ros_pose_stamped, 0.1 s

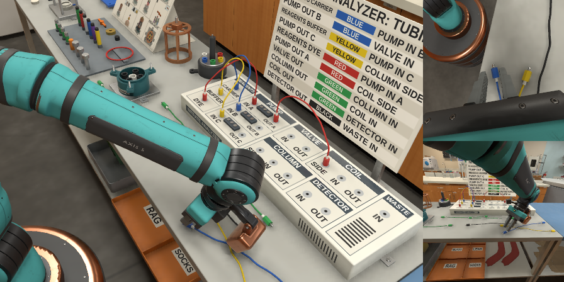R 440 -363 45, -16 50 -85, 95 30 0, 24. Camera 105 -848 769, 48 59 -65, 78 -63 0
pose: {position: {x: 0.4399, y: -0.3629, z: 0.0449}, orientation: {x: -0.570, y: -0.775, z: -0.160, w: 0.220}}
gripper: {position: 0.0241}

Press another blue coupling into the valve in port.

pose: {position: {x: 0.4400, y: -0.3631, z: 0.0436}, orientation: {x: -0.570, y: -0.775, z: -0.160, w: 0.220}}
gripper: {position: 0.0271}
